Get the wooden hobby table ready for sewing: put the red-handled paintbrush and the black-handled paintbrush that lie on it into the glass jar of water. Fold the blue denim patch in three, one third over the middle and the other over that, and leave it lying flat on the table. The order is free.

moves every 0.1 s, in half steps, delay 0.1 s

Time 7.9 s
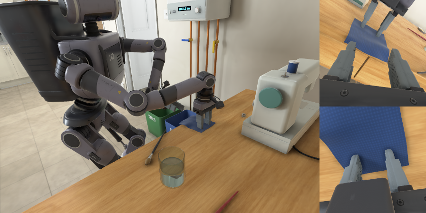C528 R540623424500600500577500563040e472578403 L515615451565513425430472434053e494550535

L502528499521508465500e495542509
L502520499515504477500e496530507
L501510498508502488500e498516508
hold
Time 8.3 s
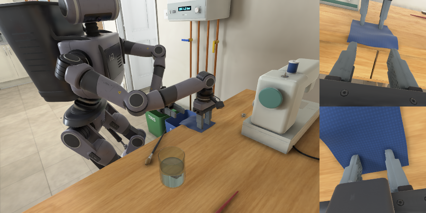C528 R540623424500600500577500563040e472578403 L515621451564507423423499436050e493560537

hold
R500504500 L504534495e491540503
L510566486e479576508
R499506502 L520562475e474578503
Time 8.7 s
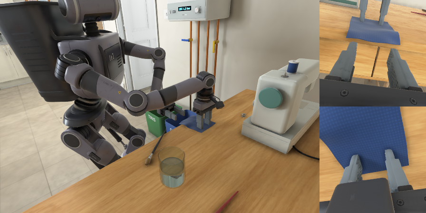C528 R540623424500600500577500563040e472578403 L516626450563507423423500436050e492564538

R498508501 L532538464e475558492
L536514459e483536488
L530494463e490520491
L518478476e497506503
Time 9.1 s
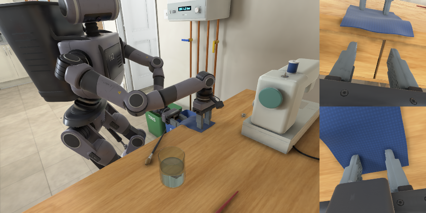C528 R540623424500600499577500564040e472578403 L522632442564507423423500436050e487578537

L510468488e503496518
L506462495e509488519
L501460496e512478514
L501460498
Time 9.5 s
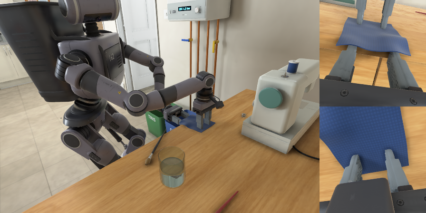C528 R540623424500600499577500564040e472578403 L524625439564507423423500436050e487577539

L503460497
L506462495
L506466494
L507472492
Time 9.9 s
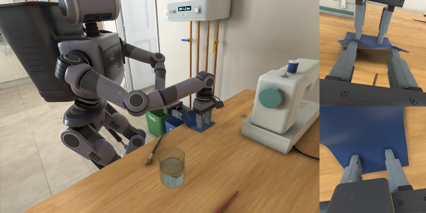C528 R540623424500600499577500564040e472578403 L525616439564507423423500436050e490572541

L507476490
L508480488
L513484485
L515492484
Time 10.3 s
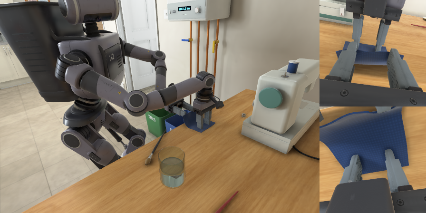C528 R540623424500600499577500564040e472578403 L526612437564507423423500436050e491569540

L513500485
L510504486
L510508488
L509516492
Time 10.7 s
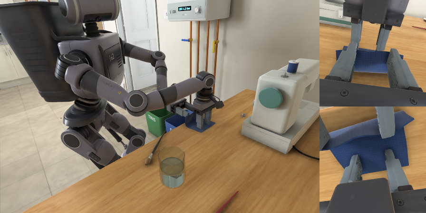C528 R540623424500600499577500564040e472578403 L529611433564507423423500436050e491569537

L504522495
L498526499
L496526505
L498516506
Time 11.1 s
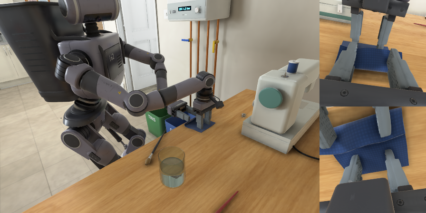C528 R540623424500600499577500564040e472578403 L530615432564507423423500436050e489572535

hold
hold
hold
L509502492e500494487
R499504502 L512502487
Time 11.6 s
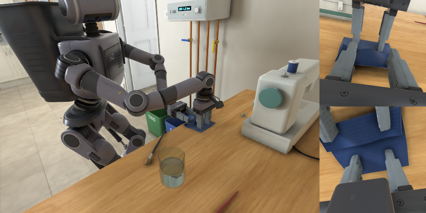C528 R540623424500600499577500564040e472578403 L530617433564507423423500436050e489573535

R500484500 L509502490499502498500
R501462498e507478485 L503506497
R496456501e504474478 L500506500497500497500
R485468508e499486481 L498506499
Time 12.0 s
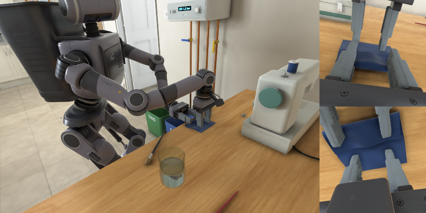C528 R540620425500600500577500564040e473576401 L532617431563506423423500437050e488573533

R475490513e491502481 L500502500497500497500
R471510514e487512479 L498502501497500497500
R480528511e489516488 L498504501497500497500
R494538505 L500506500497500497500
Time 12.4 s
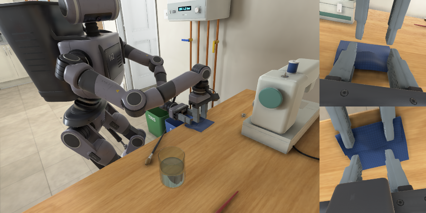C528 R535616427500600500577500563040e471576397 L531618431563502423423500437050e487575532

R500536500 L500508500
R500528500 L500512500
R500516500 L500512500
L500510500
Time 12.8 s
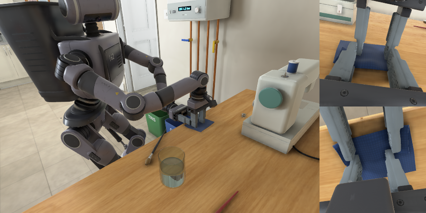C528 R535622427500600500577500563040e470578397 L531619431563499423423500437050e486577531

L499498502
L498486501501500502490
L500482500500500500490
L502488501500500500462
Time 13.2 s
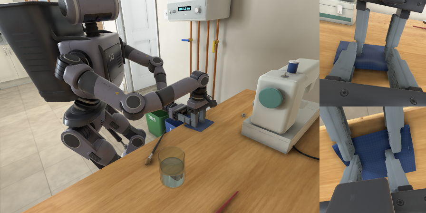C528 R535623427500600500577500563040e470578397 L531618431563500423423500437050e487576533

hold
hold
L500506500
L500510500
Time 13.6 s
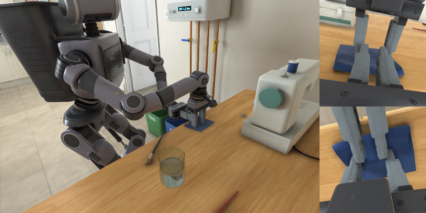C528 R535623427500600499577500563040e470578397 L531616431563500423423500437016e488575533

L501520498
L502524499500500500518
L500518500
L500512500502500501500
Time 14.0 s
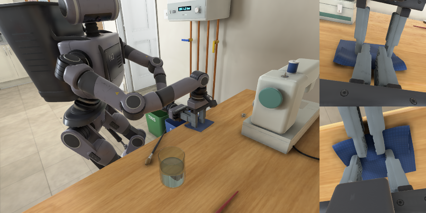C528 R535623427500600499577500563040e470578397 L531619431563499423423500437012e486577532

hold
hold
hold
L496512499503500503531
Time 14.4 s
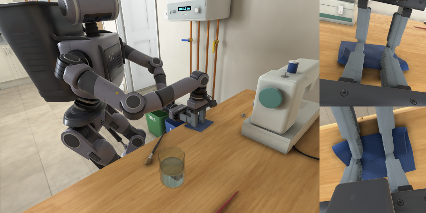C528 R535623427500600499577500564040e470578397 L532619432564498423423500436030e486578532

hold
hold
hold
L498512499501502502534
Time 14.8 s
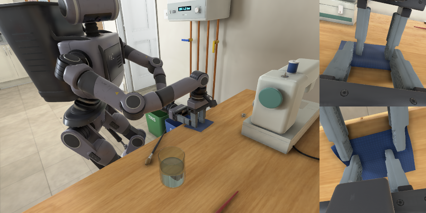C528 R535623427500600499577500564040e470578397 L531619431564499423423500436060e486578532

hold
hold
hold
hold
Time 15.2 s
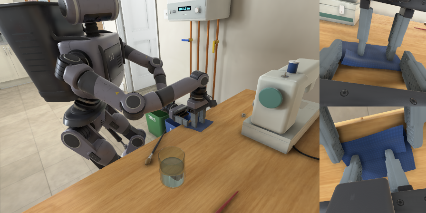C528 R535623427500600499577501564040e470578397 L532619432564498423423499436093e486578532

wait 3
L493508496
L493490496508502502500
R502508501 L489470501511502505490
R500488500 L477466527511500505490e525456543
R499464502 L459480552509500505460e522462559
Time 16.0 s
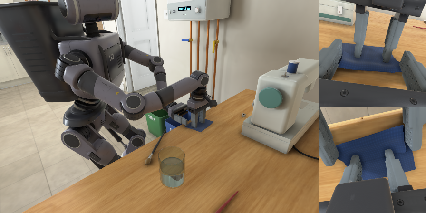C528 R535623427500600500577501564040e470578397 L530616432564503423423500436094e488574534

R492452512 L447500563503500503465e511484562
R480456523e502486492 L447516563
R474472530e503486490 L457530554
R471486533e501490490 L467536540
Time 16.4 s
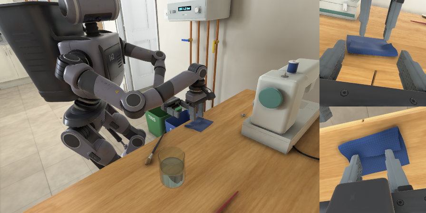C528 R533614430500600500577500563040e471576396 L520615445564507423423500436084e491570547

R481496521 L480526523500502500500
R494500506
hold
R500502500
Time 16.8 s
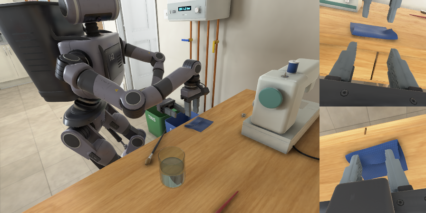C528 R529612435500600500577500563040e471574394 L516620450563507423422500437050e490573551

hold
hold
R494520500500490500500e497500491 L499506502
R487538500500482500500e491502483 L499512504
R488542498500486500500e490508486 L499514504
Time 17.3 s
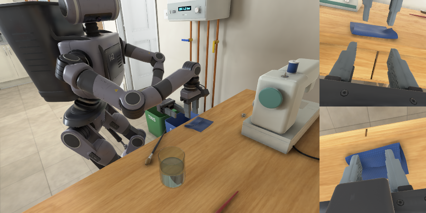C528 R528614435500600500575500566040e471575394 L516620450563507423422500437050e490573551

R494536500500492500500e492510493 L499512504
R498530501 L497508503
R500522500500498500500 L499504502
R501512498500490500500
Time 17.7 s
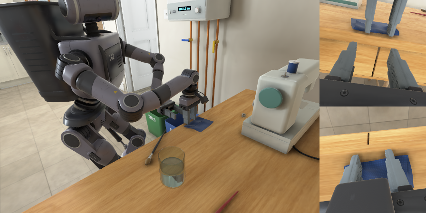C528 R526623435500600500570500571040e469576392 L515623451563507423422500437050e489575551

R502508499500478500500
R507508496500460500500
R509506492502444501500
R512506489502432501500
